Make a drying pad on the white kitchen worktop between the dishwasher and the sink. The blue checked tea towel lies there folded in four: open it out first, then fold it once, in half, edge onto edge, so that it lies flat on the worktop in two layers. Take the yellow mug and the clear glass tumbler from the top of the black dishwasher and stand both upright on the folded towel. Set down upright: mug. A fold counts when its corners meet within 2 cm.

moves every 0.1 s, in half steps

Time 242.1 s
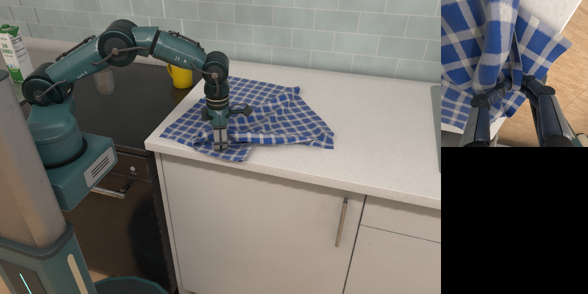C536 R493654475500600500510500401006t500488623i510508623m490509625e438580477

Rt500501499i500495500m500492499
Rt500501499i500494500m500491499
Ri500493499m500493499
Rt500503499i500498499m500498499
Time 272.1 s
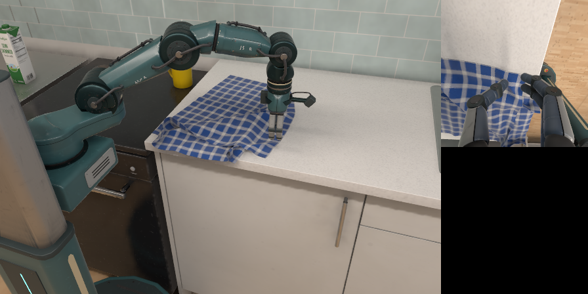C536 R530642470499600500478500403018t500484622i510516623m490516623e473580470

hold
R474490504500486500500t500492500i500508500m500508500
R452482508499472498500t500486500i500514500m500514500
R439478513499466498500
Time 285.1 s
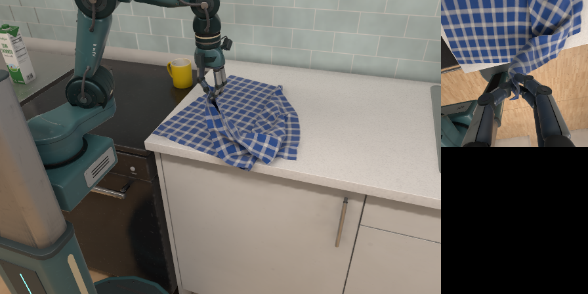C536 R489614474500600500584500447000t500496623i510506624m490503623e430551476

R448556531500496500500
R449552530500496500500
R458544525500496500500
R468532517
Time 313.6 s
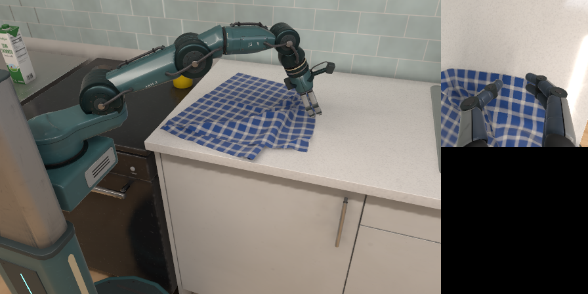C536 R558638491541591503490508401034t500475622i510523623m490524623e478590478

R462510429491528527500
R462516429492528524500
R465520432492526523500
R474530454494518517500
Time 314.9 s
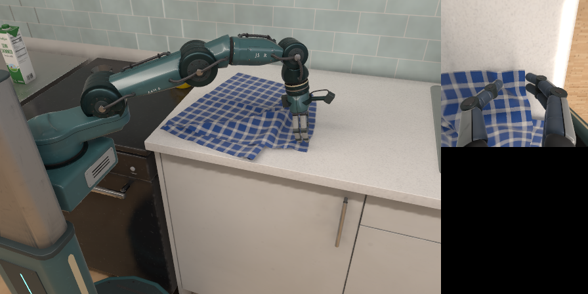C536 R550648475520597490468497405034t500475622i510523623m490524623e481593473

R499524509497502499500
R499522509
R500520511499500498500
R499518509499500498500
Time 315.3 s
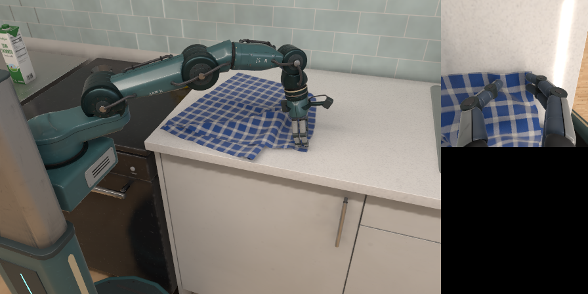C536 R551653478521597488467495406034t500475622i510523623m490524623e482596474

R498516507499500496500
hold
hold
hold
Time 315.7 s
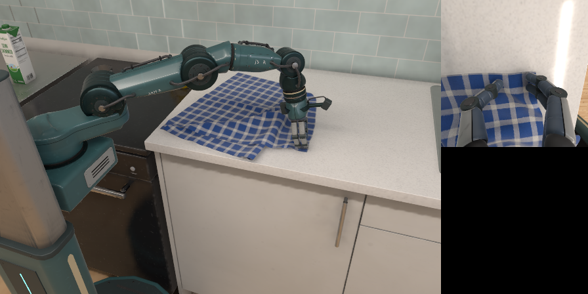C536 R551655479522597487467495406034t500475622i510523623m490524623e481597475

hold
Rt500500501
hold
hold
Rm500499501
R497506499
R497508499
Rt500499501
hold
Rt500499500
hold
Rt500498500
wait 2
R498510501499500503500t500505500i500495500m500495500
hold
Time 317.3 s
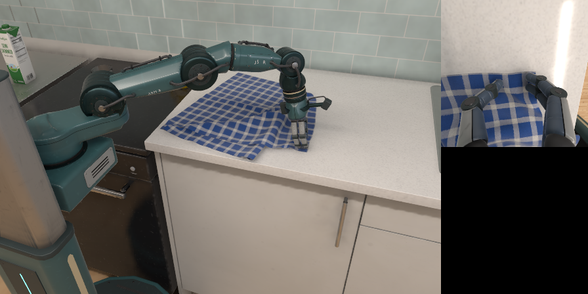C536 R551655479522597487467495406032t500476622i510523623m490523623e482597475

R498510501496500501500t500505500i500494500m500495500
Rt500505500i500494500m500495500
Rt500505500i500494500m500495500
R499508496498500501500t500504500i500494500m500495500
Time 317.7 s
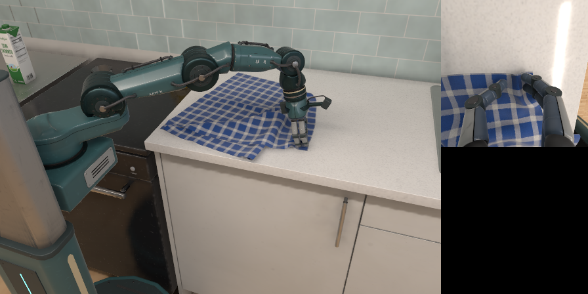C536 R551655479522596486467493406020t500483622i510515623m490519623e482598476

Rt500504500i500494499
Rt500504501i500494500m500496501
R497508499i500495500m500496501
Rt500504500i500495500m500496500
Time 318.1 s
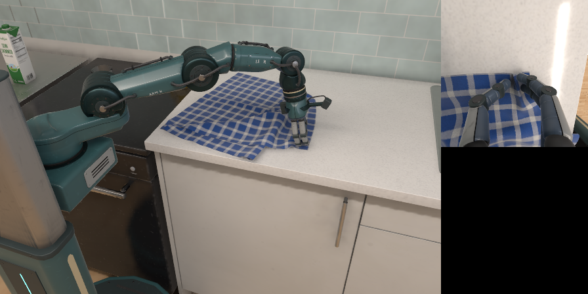C536 R551655479522596485468493406010t500487622i510509623m490515623e482598476

Rt500505500i500494500m500495500
Rt500505500i500495500
Ri500494500m500496501
Rt500504500i500494499m500501500
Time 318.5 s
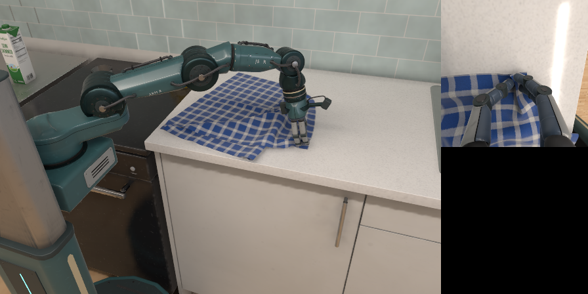C536 R550655478522596485467493406002t500492622i510505624m490512623e482598476

Rt500505500i500494499m500502500
Rt500506500
Rt500510495i500489495m500492498
Rt500519488i500480489m500483494
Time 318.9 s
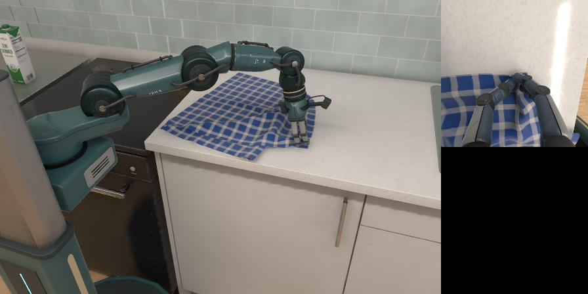C536 R551655479523596485468493406000t500495623i510504625m490512622e482598476

Rt500526481i500474484m500477490
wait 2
Rt500524483
hold
R499498503507500502500
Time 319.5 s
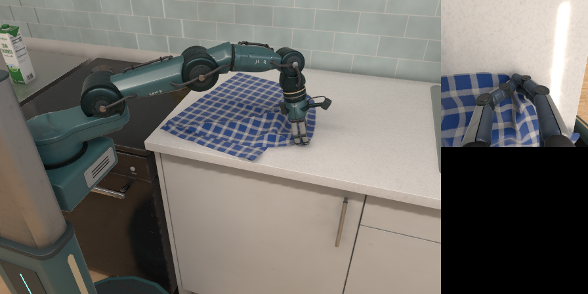C536 R551655479522596485467493406000t500497621i510502624m490507621e482598476

R497478508520498501500
R494456517528494500500e493470488
R486440537525488499500m500483491
R482436554516482498500
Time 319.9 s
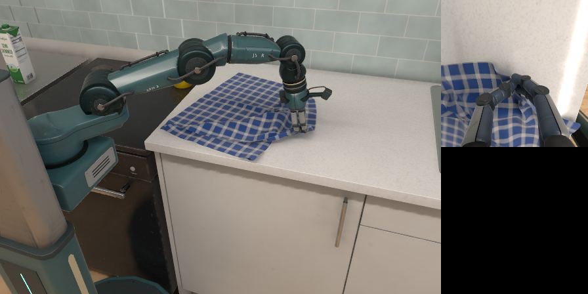C536 R549646485522597503474509404000t500497621i510502624m490507621e480592474

R480438565507478497500
R480442572502474495500
R479442573500474489500
R478440571499472487500
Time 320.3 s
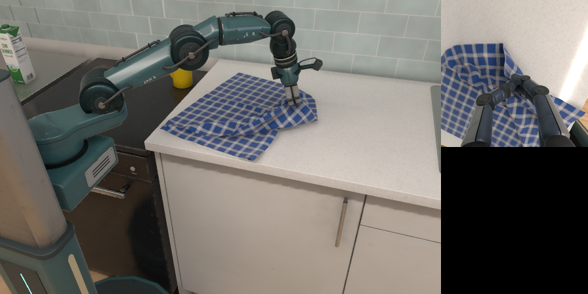C536 R546633501527596509492511401000t500497621i510501624m490507621e476586481

R478438571501470485500
R479440568501470485500
R479444568502470482500
R480448572501468480500
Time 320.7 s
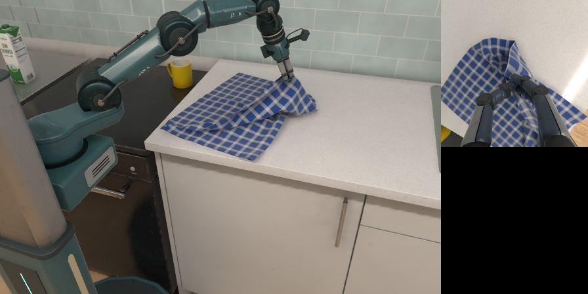C536 R542621516535592516516511402000t500497621i510501623m490507621e469580487

R479450573499468481500
R477462575499468481500
R479482579500468483500
R478504581499468485500
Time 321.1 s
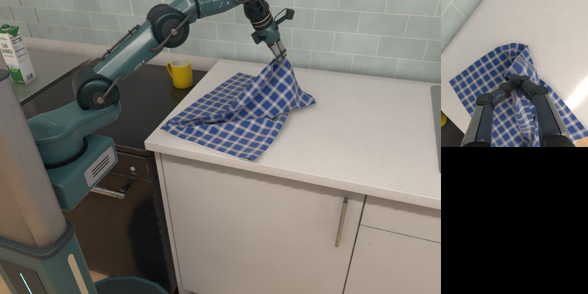C536 R538615533542587525540507409000t500497621i510500623m490507621e463577494

R479528579496470489500
R480544576494472490500
R481552574496474491500e492536540
R482556569497476493500e497538536
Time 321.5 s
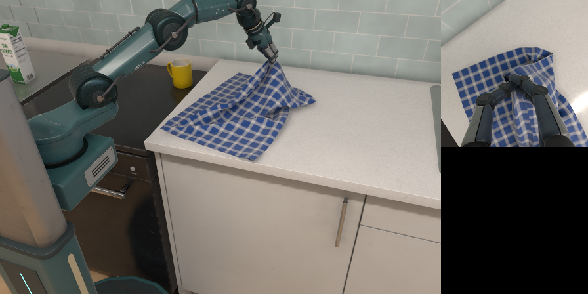C536 R534625550542585530558500419000t500497621i510499623m490506621e461581502

R481558567499476492500e496538534
R483560567500478489500e491536531
R481560567502480484500
R481558567506480483500
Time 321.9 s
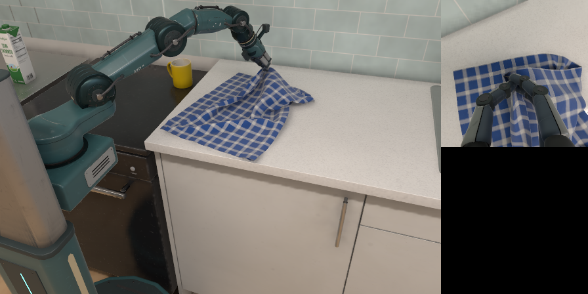C536 R530638565544581537570494429000t500497621i510499623m490506621e459589509

R482554565510482481500
R483548556510486481500
R486538546509488484500
R490524530506492489500
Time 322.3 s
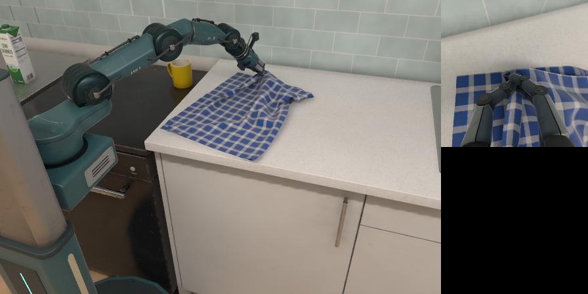C536 R527648576549573547576489436000t500497621i510499623m490506621e455594514

R496510512
hold
hold
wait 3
R490504506502498499500
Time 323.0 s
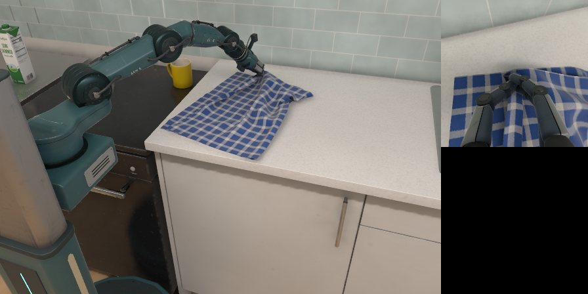C536 R527648577550572548576489436000t500497621i510499623m490506621e455596514

R482508513502496499500
R479510517502494499500
R480510516503494501500
R480510516
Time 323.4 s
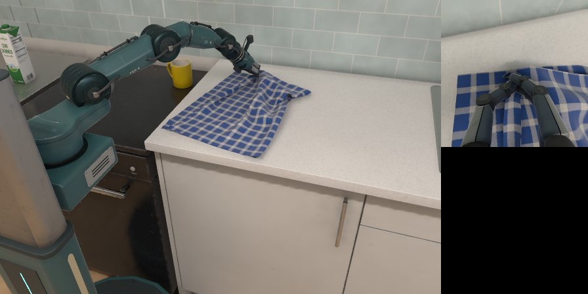C536 R523651581548572550579490439000t500497621i510499623m490506621e453596516

R485510512500498500500
R490506506500498500500
hold
hold
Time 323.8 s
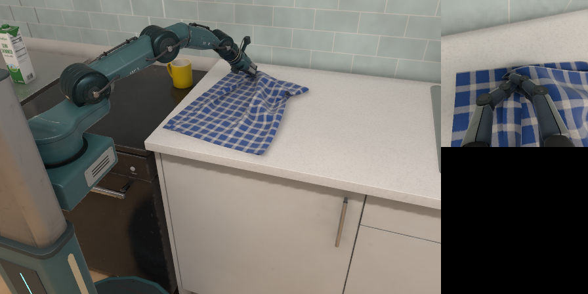C536 R521652583547572551579490440000t500497621i510499623m490506621e453597517

hold
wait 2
R505480490500502500500
R511462483501504502500
R518448474500508504500
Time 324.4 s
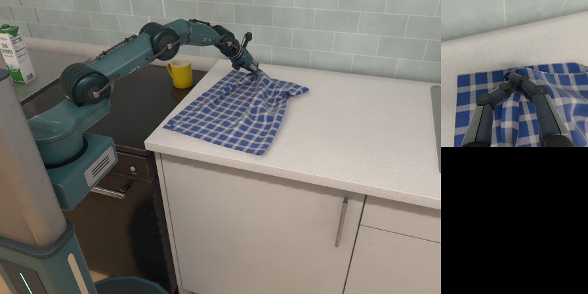C536 R523647581547572550578491438000t500497621i510499623m490506621e453595516

R521442466498510505500
R524440461498510507500
R525440458500510506500
R525442458500510506500
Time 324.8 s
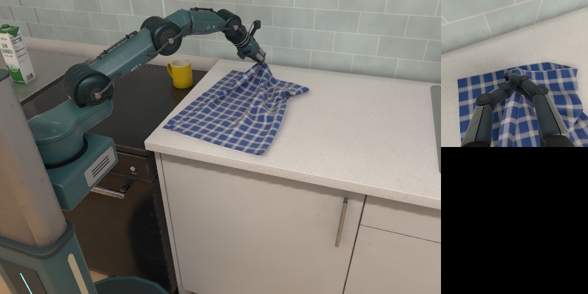C536 R528635573548575546574494433000t500497621i510499623m490506621e455589512

R523442459500512504500
R520440458501512504500
R517442455503510503500
R513446456503510501500
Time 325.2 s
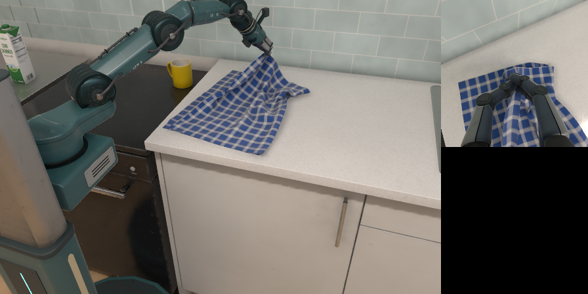C536 R533623564549576543568497427000t500497621i510499623m490506621e457584507

R507452463503508501500
R496462478501506502500
R488476490500504504500i500479487
R488488496
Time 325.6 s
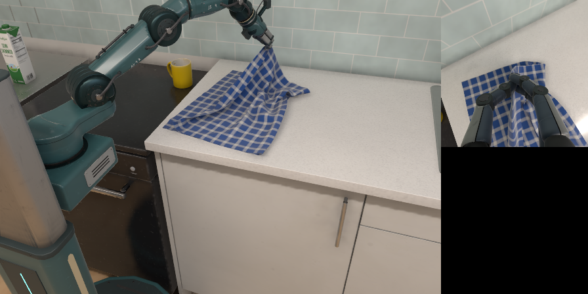C536 R532616561549577541565499424000t500497621i510499623m490506621e457580505

hold
hold
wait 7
R492492501
R487486505
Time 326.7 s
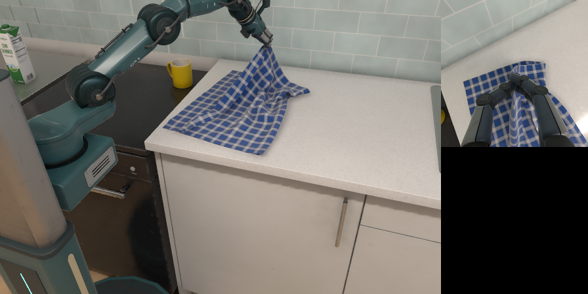C536 R531615561549577541565499424000t500497621i510499623m490506621e456579505

R485484506501498502500
R485484506
hold
hold
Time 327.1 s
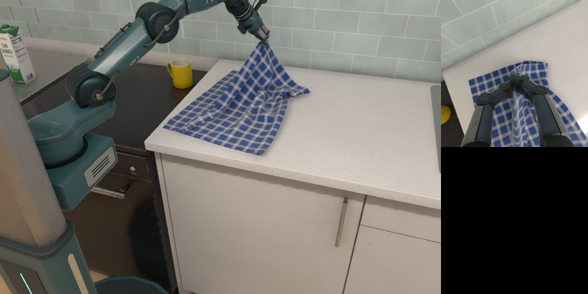C536 R529613562548577542566500425000t500497621i510499623m490506621e455578506

R497498499
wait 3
R490494502
R481490507500498500500
R475488512
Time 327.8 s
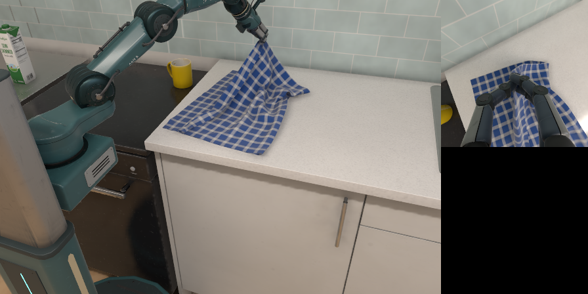C536 R527612563548577542566500425000t500497621i510499623m490506621e454577506

R476490511499498503500
R485494506
hold
hold
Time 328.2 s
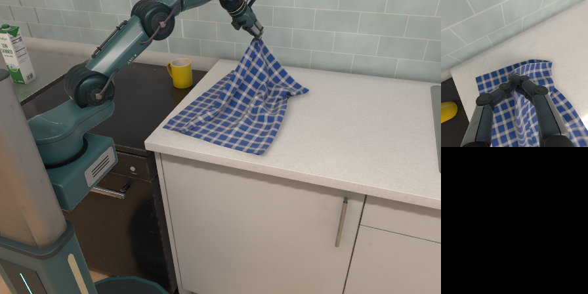C536 R524611565547578542567500426000t500497621i510499623m490506621e452577507

hold
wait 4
R493500503
R488502509503498501500
R485502512501498502500
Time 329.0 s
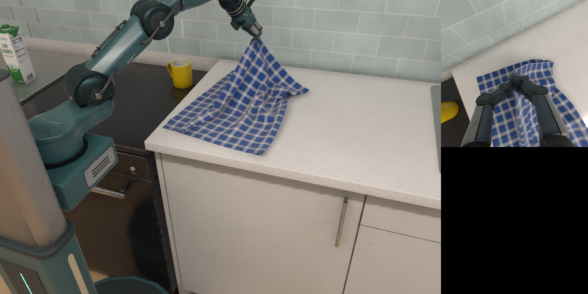C536 R523611566546578543567501426000t500497621i510499623m490506621e452576507

R487502511499498503500
R491502505
hold
hold
